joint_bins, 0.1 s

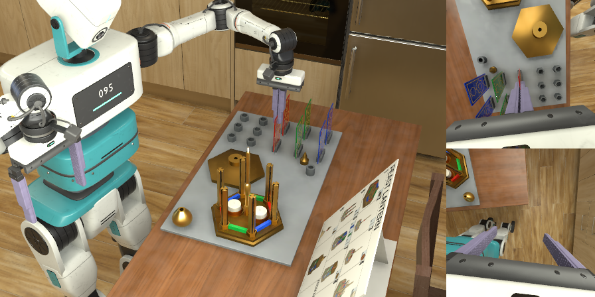R joints 118 71 -74 128 126 -116 67, 274 -291 1167, 0 0 -100, 0 -100 0, 128. L joints 86 82 -79 106 -89 97 -52, 391 442 1001, 0 0 -100, -97 -24 0, 2. Torso joints 400. Base. Camera 1096 -835 1997, -46 65 -61, 82 57 -1

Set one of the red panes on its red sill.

128 128 128 128 128 128 128 255 132 127 132 127 131 136 128 6 128 128 128 128
